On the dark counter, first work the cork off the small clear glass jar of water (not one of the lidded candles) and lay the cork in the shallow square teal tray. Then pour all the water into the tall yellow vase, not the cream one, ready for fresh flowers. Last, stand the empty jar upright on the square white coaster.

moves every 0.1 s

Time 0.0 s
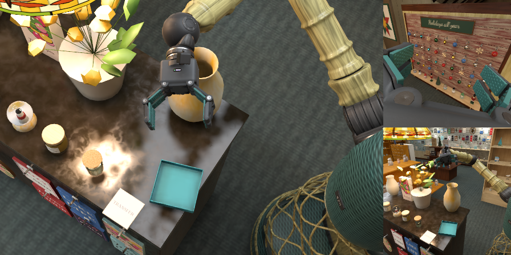C565 R504733359499507400402521503112e581762503

R501500499
R500500499
R497499498499501500500
R491500496497503499500
R485501493496504499500e497497495
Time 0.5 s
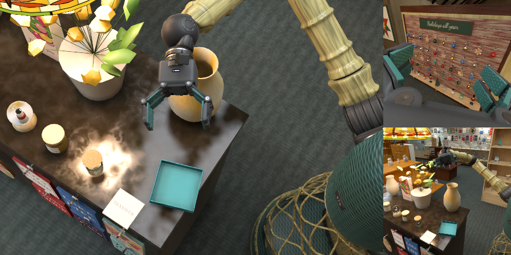C565 R502733358497505400402522504112e580763502

R479502491495506498500e496495493
R473503489494509498500e494497492
R466507489494511497500e493497490
R458512490494514496500e492497489
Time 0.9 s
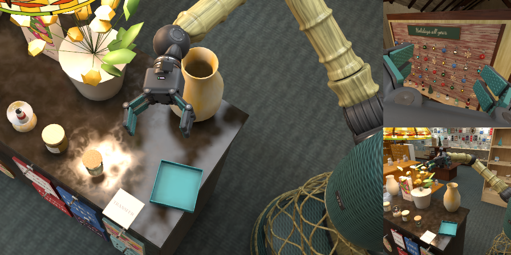C565 R492734355487498401404524512112e578761499

R452518491495517496500e490497488
R447526494497519495500e490497487
R444534498499522494500e489497486
R442544501502524493500e489497485
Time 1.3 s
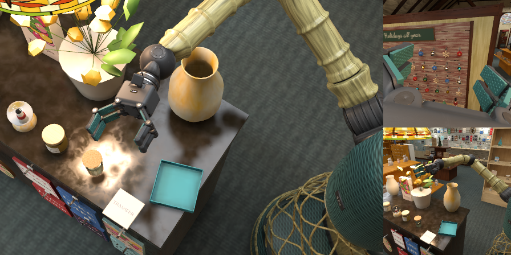C565 R470743353463493408412532534112e573759493

R443553506506524491500e488498484
R446563511510524490500e488498483
R451571516513524489500e488498482
R459580520516523486500e488498481
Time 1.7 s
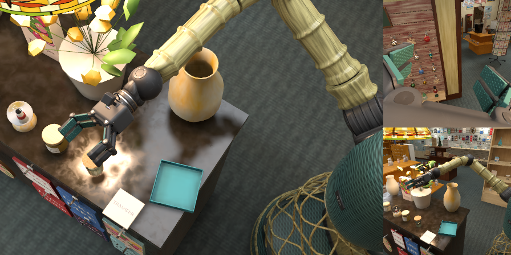C565 R443772359431512429437538568112e567758485

R468581523518521485500e488499482
R478581526520518484500e489497482
R489578528521515483500e490497482
R498574528521513482500e491497482
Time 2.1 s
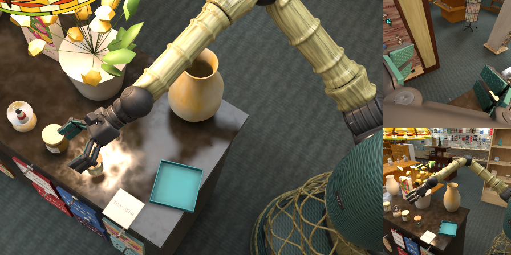C565 R433807371422546457467528590112e562758478

R505568527520511482500e491498483
R510559525518508483500e492498484
R513551523516506484500e494498486
R514542519513504486500e494499487
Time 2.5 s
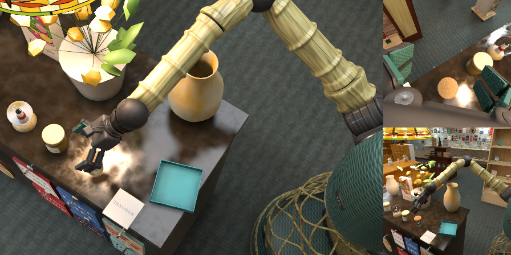C565 R436831381432570479482512598112e558758472

R514532515511503488500
R512524511508502490500
R509515507506501493500
R505507503
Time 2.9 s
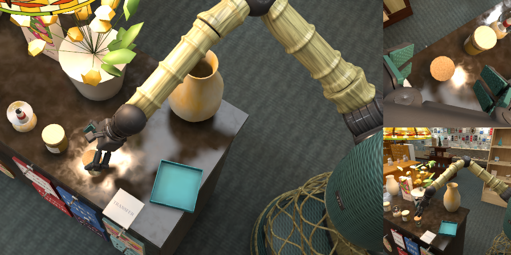C565 R441845387444583491487502599112e556758469

hold
hold
hold
R500500500
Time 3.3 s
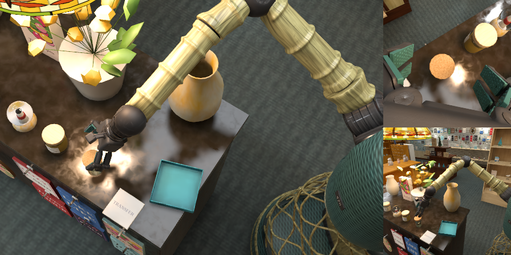C565 R442846387446584493487500599112e556758469

R500501500500500500474
R499503499
R497507498
R494514497
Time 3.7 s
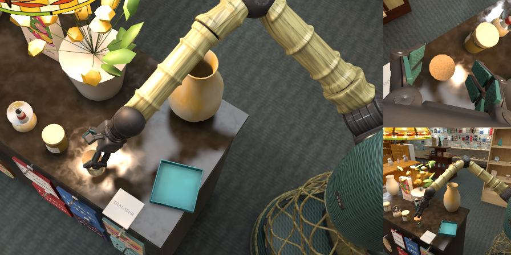C565 R441848387446584493487500599086e555759468

R492518497500500499500
R492519497
R493516497
R496512497
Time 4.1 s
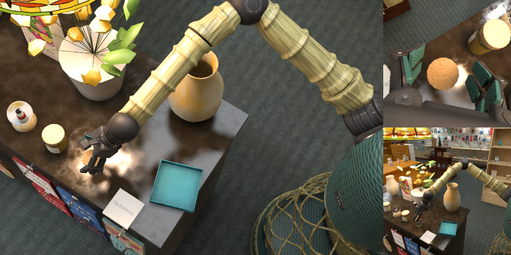C565 R437856386447584493487500599086e551763465

R497506498
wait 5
R501499499
hold
hold
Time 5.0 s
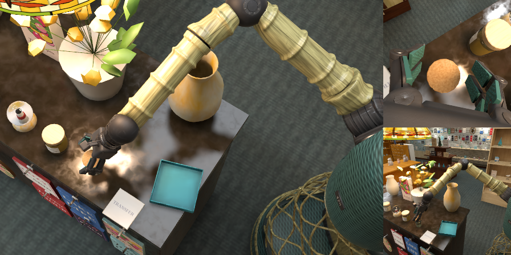C565 R437857385446584493487500599086e550764465

hold
R500499499500499500464
hold
hold
hold
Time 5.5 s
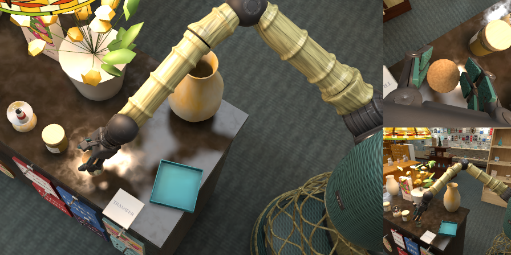C565 R437857385446584492486500599062e550764465

hold
hold
hold
R500500500498500500500
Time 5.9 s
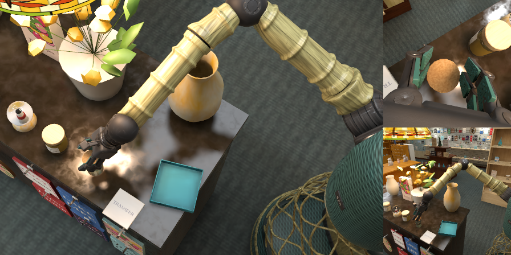C565 R437857385446584492486500599061e550764465

R500500501496500499500
R500500501496500499500
hold
R500500498502500501500
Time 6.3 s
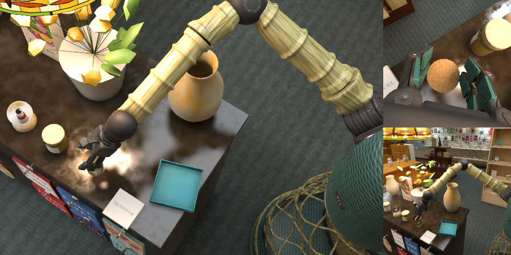C565 R437857386447584489486504599061e551765467

R501500497506500502500
R501500497508500502500
R501500498
R500500500499501499500
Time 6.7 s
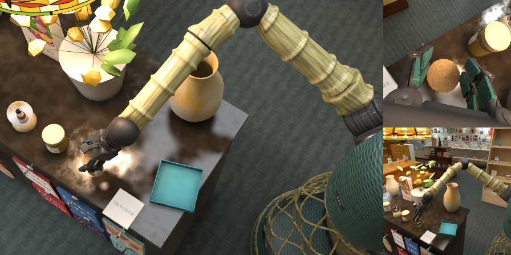C565 R437857385446584496486496599061e550762463

R499499502496501499500
R499498501497500500500
R500496500
R501495499
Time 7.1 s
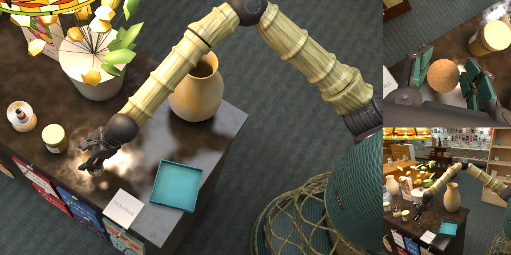C565 R437856386446584493487500599061e551763465

R501495499
hold
hold
hold
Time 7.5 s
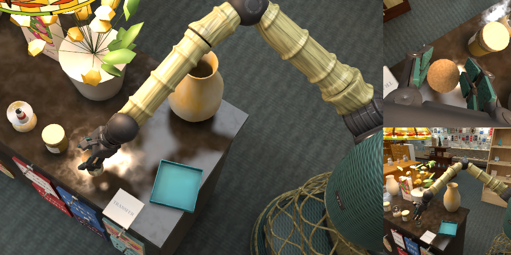C565 R437855385446584493487500599061e551763465

hold
R501496499
R502493499
R508491498500499500500
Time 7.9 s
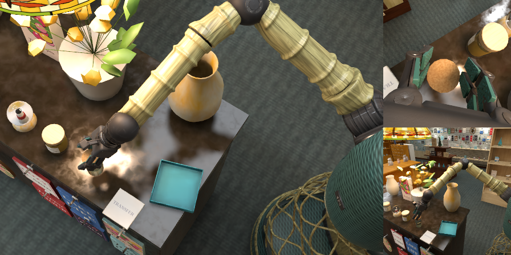C565 R437854385446584493487500599061e551762465

R515490497
R526493495500498500500
R537498492500497499500
R544504491500497499500
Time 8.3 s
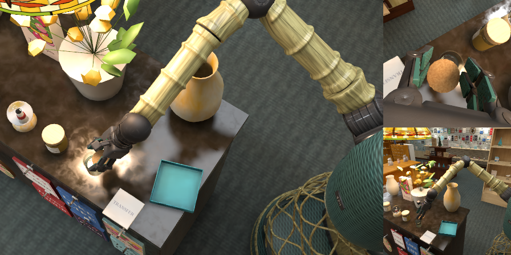C565 R448851383446584491484500599061e556758469

R547510492500497499500
R548513492500497500500
R549513491500497500500
R549514491500496499500
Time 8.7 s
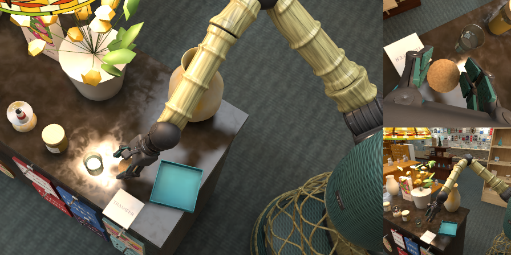C565 R469856378446584489479500598061e561754473

R548514491500496499500
R548515492500497499500
R548514492500497499500
R545514491500496499500
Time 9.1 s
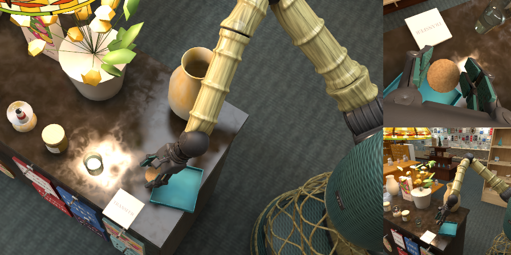C565 R487862374447584486475500597061e564753476

R541515491
R532518494500498500500
R522519496501498500500
R512518497
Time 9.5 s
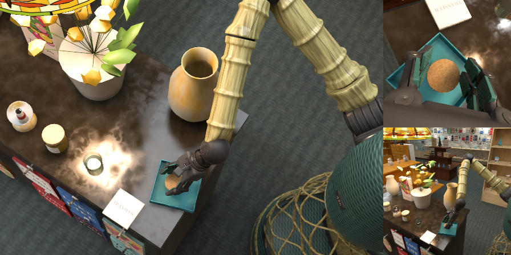C565 R503869371448584484471500596061e563754475

R505516498500499499500
R501511499
R500505500
hold
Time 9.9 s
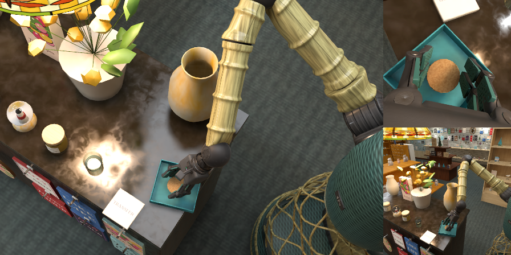C565 R505875370449584484470500595061e560757474

hold
R500500500500500500529
hold
hold
